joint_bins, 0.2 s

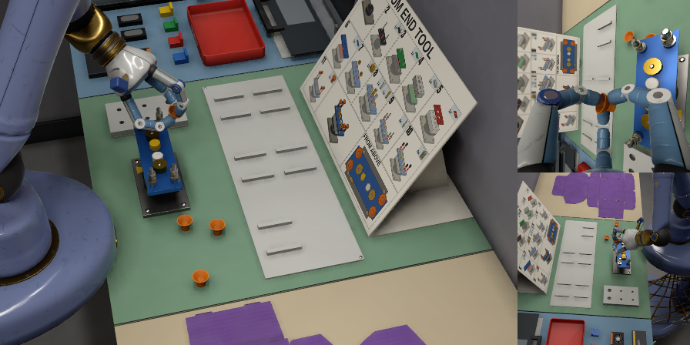R joints 2 26 66 135 -71 81 -27, 377 137 146, 57 -50 -65, -48 45 -76, 12, tips 0 -13 131, 13 7 132, -13 7 132. Torso joints 539. Base. Camera 162 -987 1092, 22 69 -69, 95 -31 0

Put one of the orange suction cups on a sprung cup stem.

85 144 111 123 125 165 154 0 128 128 128 128 128 128 128 128 128 128 128 128 128
